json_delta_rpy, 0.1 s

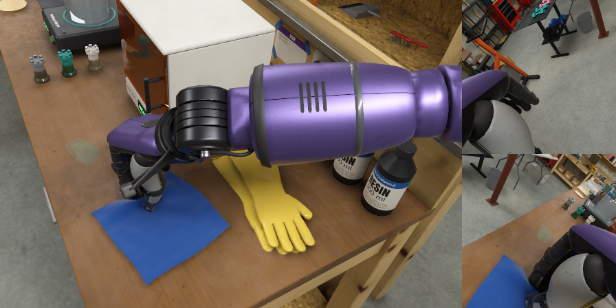R 702 -859 909, 2 -1 -100, 84 -55 3, 17, tips 25 58 218, 37 102 220, 7 102 220, -22 103 213, -49 105 191. L 767 -15 1038, 0 0 -100, -100 0 0, 168, tips 26 19 216, 37 -182 218, 7 -183 219, -22 -184 213, -49 -181 180. Camera 432 -368 1582, 13 -70 -70, -96 -26 8

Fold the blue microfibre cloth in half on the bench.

{"right": {"position": {"x": -1.1, "y": -0.7, "z": -0.7}, "grip": 0.08, "index": {"index_x": 0.0, "index_y": -1.8, "index_z": 0.0}, "middle": {"middle_x": 0.0, "middle_y": -2.0, "middle_z": 0.0}, "ring": {"ring_x": 0.0, "ring_y": -1.8, "ring_z": 0.0}, "little": {"little_x": 1.0, "little_y": -2.1, "little_z": 0.0}}}
